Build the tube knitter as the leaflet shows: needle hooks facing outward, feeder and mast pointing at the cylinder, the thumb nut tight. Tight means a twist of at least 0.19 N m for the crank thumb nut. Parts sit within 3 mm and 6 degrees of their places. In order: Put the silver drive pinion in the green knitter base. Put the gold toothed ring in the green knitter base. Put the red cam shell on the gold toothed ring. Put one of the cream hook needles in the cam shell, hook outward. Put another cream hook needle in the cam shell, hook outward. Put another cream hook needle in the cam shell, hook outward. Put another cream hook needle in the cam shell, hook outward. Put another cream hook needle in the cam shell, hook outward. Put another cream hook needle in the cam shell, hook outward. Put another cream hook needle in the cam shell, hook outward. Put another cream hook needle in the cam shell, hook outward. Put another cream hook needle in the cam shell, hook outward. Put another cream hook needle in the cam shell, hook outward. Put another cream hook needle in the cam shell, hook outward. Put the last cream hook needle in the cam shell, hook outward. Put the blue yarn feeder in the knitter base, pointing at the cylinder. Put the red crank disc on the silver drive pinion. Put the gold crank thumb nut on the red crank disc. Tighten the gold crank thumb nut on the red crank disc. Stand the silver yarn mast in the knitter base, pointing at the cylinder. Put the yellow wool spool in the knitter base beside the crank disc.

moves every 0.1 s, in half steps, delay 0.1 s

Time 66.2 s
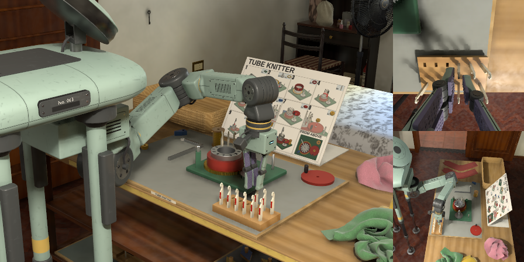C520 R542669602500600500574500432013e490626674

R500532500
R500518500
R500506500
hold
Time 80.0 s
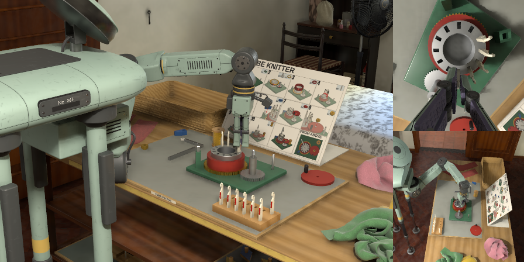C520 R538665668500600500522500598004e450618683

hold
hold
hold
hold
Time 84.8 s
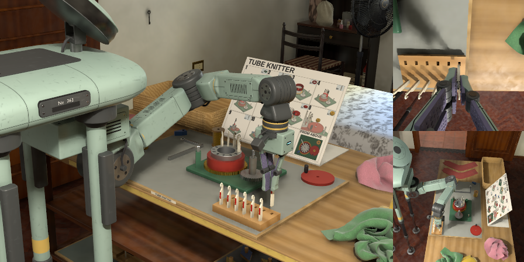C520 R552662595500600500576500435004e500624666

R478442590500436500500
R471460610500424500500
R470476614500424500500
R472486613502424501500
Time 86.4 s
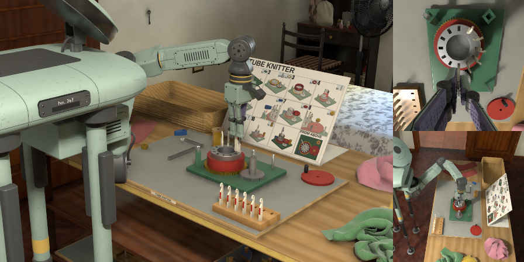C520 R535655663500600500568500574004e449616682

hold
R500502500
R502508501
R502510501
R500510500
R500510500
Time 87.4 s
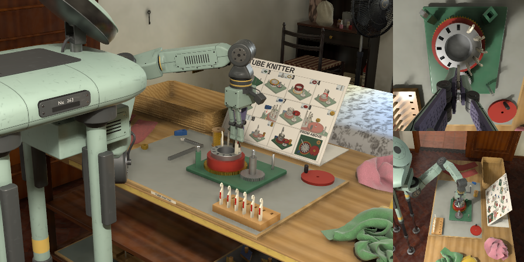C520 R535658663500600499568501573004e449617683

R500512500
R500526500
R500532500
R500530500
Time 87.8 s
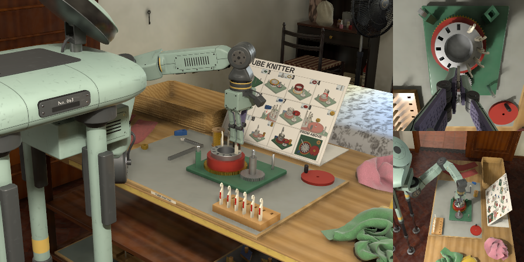C520 R535661663500600500568500573004e449619683

R500522500
R500514500500500500514
R500506500500500500503
hold
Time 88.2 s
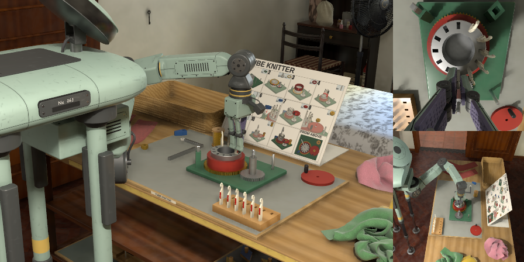C520 R535665663500600500568501573007e449621684

hold
hold
hold
hold
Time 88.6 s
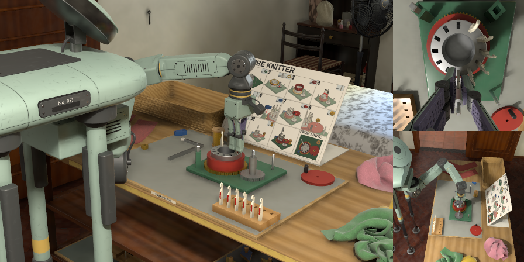C520 R535666663500600499568501573008e449621684

hold
R500472500
R500440500
R499414497
R498410489502510501505
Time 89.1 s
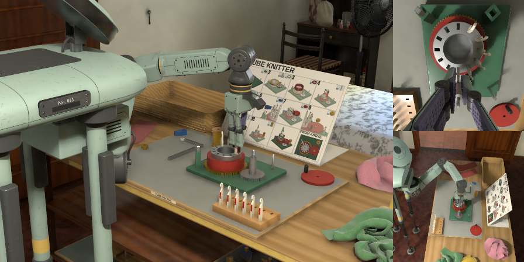C520 R535660663500600499568500573008e449618683

R488432447500542500500
R476458403500576500500
R470494384500592500500
R467518379500596500500
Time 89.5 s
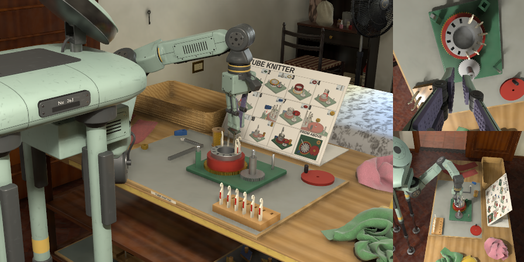C520 R532645652500600500586500550013e452614681

R468534377499598502500
R468544377499600502500e561534506
R469552380499600502500e569536502
R472558391497592501500e558514492
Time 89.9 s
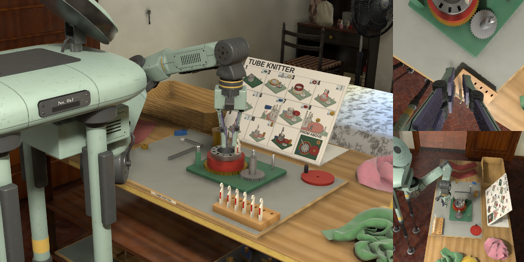C520 R525651627500600501598500481013e461620682

R475562411497570501500e541504491
R481556437497544501500
R490536467497522501500
R498514489497508501500
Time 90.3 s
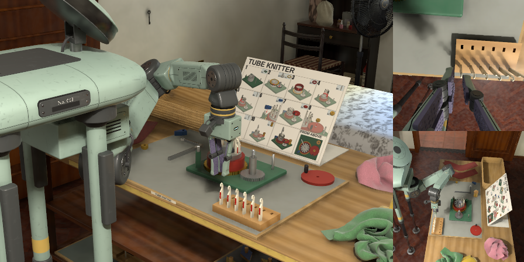C520 R520663608500600501576500435013e472622681

hold
hold
R500506500
R500516500
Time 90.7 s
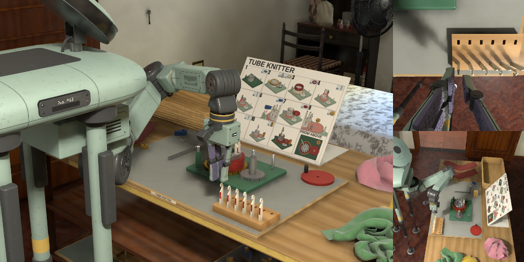C520 R520664606500600500573500432013e473623681

R498532499
R498544499
R500544500
R500536500
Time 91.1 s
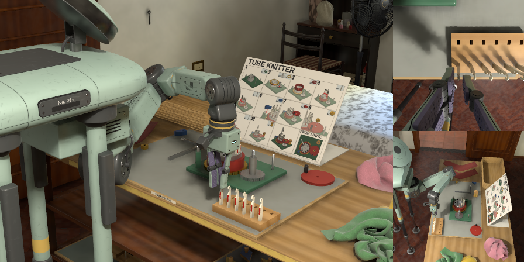C520 R520670606500600500574500432013e473626682

R500518500
hold
hold
R500500500500500500487
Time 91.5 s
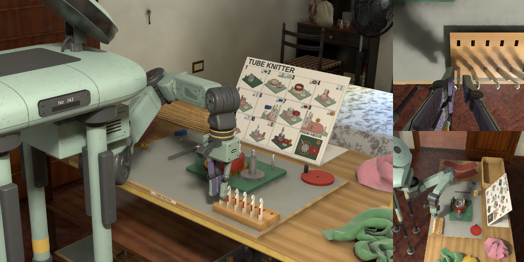C520 R520675606500600500574500432013e473628682

hold
hold
hold
hold
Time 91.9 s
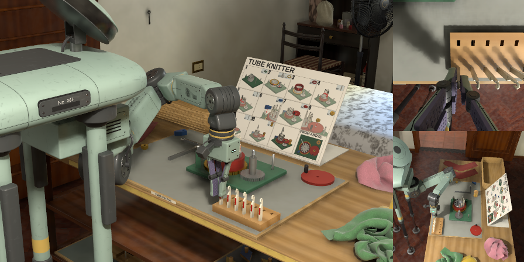C520 R520675606500600500574500432005e473628682

hold
hold
hold
R500474500
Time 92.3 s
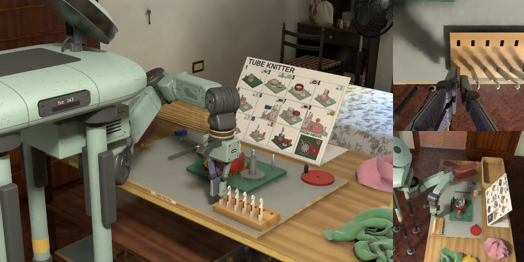C520 R520675606500600500574500432004e473628682

R501446503500498500500
R501422509500488500500
R504410520500474500500
R509410547502458501500
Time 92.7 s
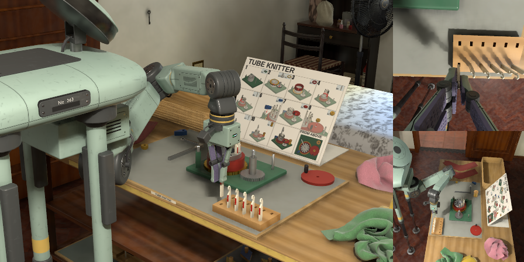C520 R520663607500600500578499437004e472624681

R514424577502448501500
R519446599500440500500
R520468610500440500500
R522488615502440501500e439492505
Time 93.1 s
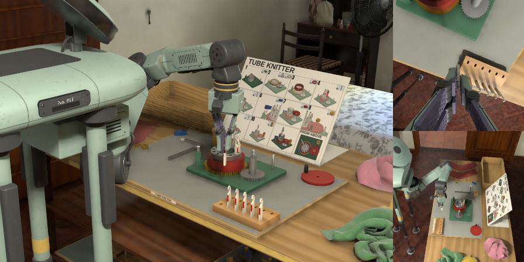C520 R523648624500600499596500471004e461617681

R523500620502440501500e446494503
R520514615502442501500
R520524610503444499500
R516536590503458499500
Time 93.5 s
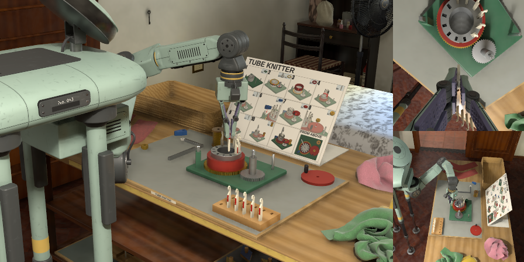C520 R528649648499600499599501514004e450616682

R510540563503476499500
R507526530503490499500
hold
R500502500
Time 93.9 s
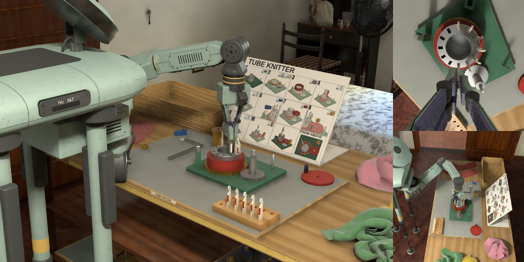C520 R530655660500600500596500530004e447619684

R500502500500500500500
hold
R500504500
R501508498
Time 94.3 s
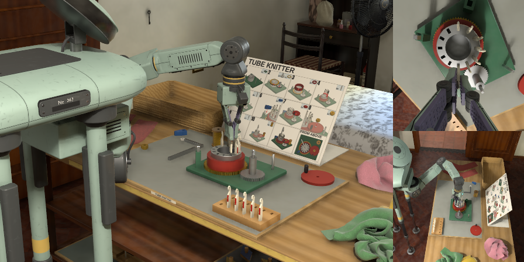C520 R530655660500600500596500530004e447620684

R500510500
R500510500
R500510500
R500508500
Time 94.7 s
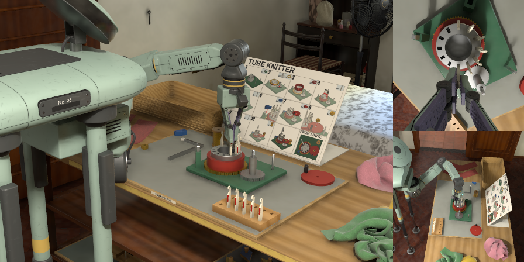C520 R530657660500600500596500530004e446620684

R500506500
hold
hold
hold
R500512500
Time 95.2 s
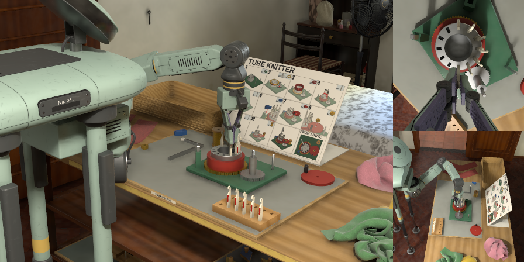C520 R530658660500600500596500530004e446621684

R500526500
R500530500
R500528500
R500522500
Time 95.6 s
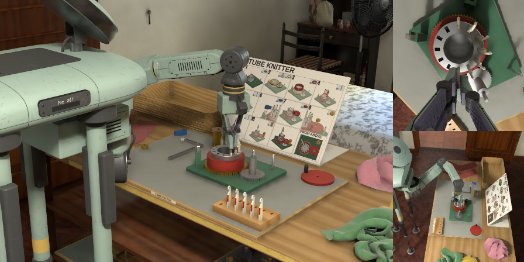C520 R530663660500600500596500530004e446623685

R500514500500500500514
R500506500500500500503
hold
hold
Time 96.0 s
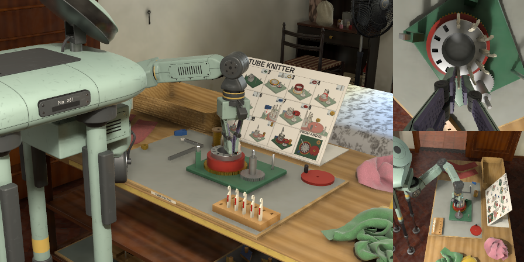C520 R530666660500600500596500530012e446624686

hold
hold
hold
R500474500
R500446500
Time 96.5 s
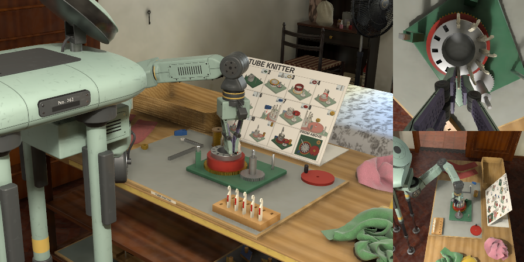C520 R530666660500600500596500530008e446624686

R498424499
R499418491500504500505
R497440448500524500500
R493474403500548500500
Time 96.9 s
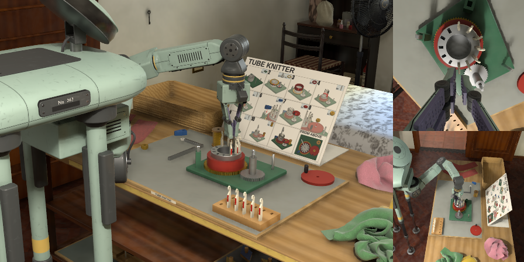C520 R530651659500600500596500529008e447618683

R489500378499562502500
R488516373499566502500
R490528374500568500500
R489536376500568500500
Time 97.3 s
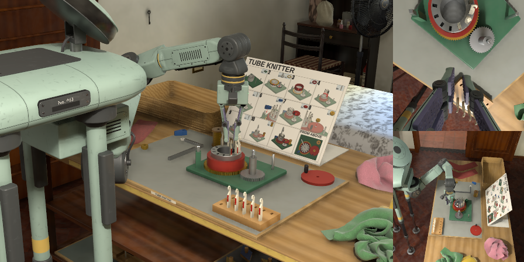C520 R528649636500600500599500489013e456617682

R489542376497568501500e579510487
R490546387497564501500
R491550408497548501500
R493550432498532499500
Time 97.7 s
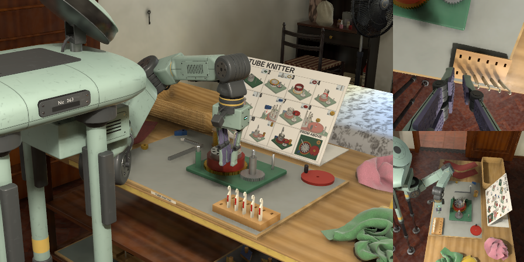C520 R525657611500600501583500444013e472619679

R496530467498514499500
R498512489
hold
hold
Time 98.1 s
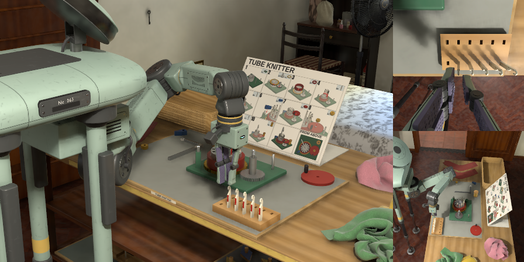C520 R524664602500600500574500432013e479621678

R502506501
R502516501
R500532500
R500544500
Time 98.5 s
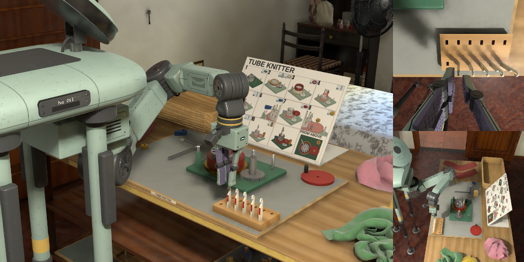C520 R524666602500600500574500432013e479622678

R500544500
R500534500
R500518500
hold
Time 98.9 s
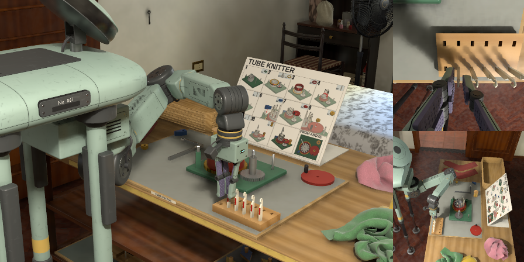C520 R525674602500600500574500433013e479626679

R500500500
R500500500500500500487
hold
hold
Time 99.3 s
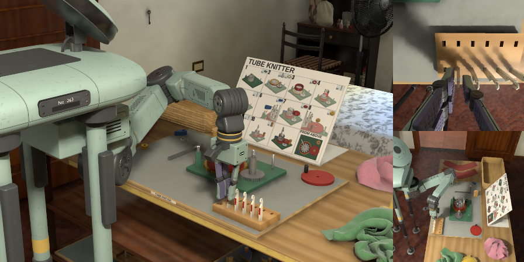C520 R525675602500600500574500433012e479626679

hold
hold
hold
hold
